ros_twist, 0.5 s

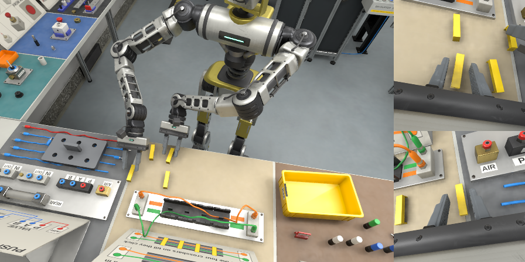R 592 -198 42, 74 20 -65, 27 -96 0, 38. L 466 -96 30, 75 13 -64, 17 -98 0, 38. Base. Camera 879 194 877, -54 -23 -81, -42 91 2

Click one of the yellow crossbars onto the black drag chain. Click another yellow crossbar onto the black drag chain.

right_twist: {linear: {x: 0.019, y: 0.005, z: -0.033}, angular: {x: 0.00, y: 0.00, z: 0.00}}
right_gripper: {position: 0.038}
left_twist: {linear: {x: 0.007, y: 0.000, z: -0.009}, angular: {x: 0.00, y: 0.00, z: 0.00}}
left_gripper: {position: 0.038}
cmd_vel: {linear: {x: 0.000, y: 0.000}, angular: {z: 0.000}}
